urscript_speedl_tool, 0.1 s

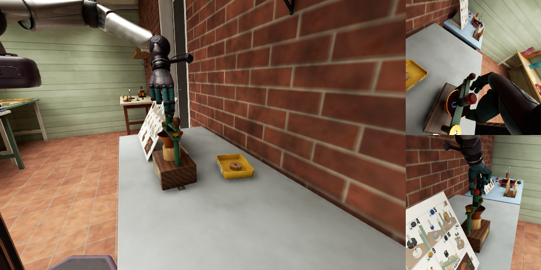R -116 106 606, -1 100 2, 21 2 -98, 43, tips 15 18 124, 23 76 126, 6 76 125, -10 40 66, -22 39 60. Base. Camera 348, 0 31 95, 100 2 0

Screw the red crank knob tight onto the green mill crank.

speedl(in_tool([-0.009, -0.003, 0.007, 0.04, -0.01, -1.87]), a=5)
rq_move(140)
set_thumb([0.000, 0.000, 0.000])
set_index([0.000, 0.000, 0.000])
set_middle([0.000, 0.000, 0.000])
set_ring([0.000, 0.000, 0.000])
set_little([0.000, 0.000, 0.000])
set_base([0.000, 0.000, 0.00])
